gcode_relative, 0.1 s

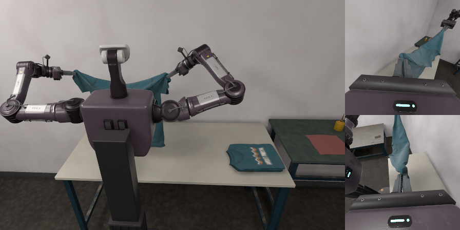R 430 -186 657, 10 81 -57, 99 -12 0, 3. L 475 415 657, 53 -81 -26, -83 -55 2, 3. Base. Camera -833 -305 1123, 86 7 -50, 7 -100 -3

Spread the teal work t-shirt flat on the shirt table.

T1 G91 G1 X-0.2 Y11.2 Z-0.3 A-0.1 B0.1 C-0.3 S0.3
T2 G91 G1 X4.3 Y10.3 Z-1.3 A0.3 B0.4 C3.0 S0.3
